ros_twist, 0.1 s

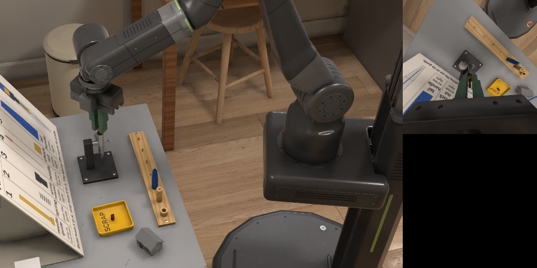R 568 122 939, -1 0 -100, -91 41 1, 9. Camera 308 1238 1991, 2 -73 -69, -100 -7 5

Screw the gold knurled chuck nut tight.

twist: {linear: {x: 0.000, y: 0.000, z: 0.000}, angular: {x: -0.01, y: 0.01, z: -0.21}}
gripper: {position: 0.024}
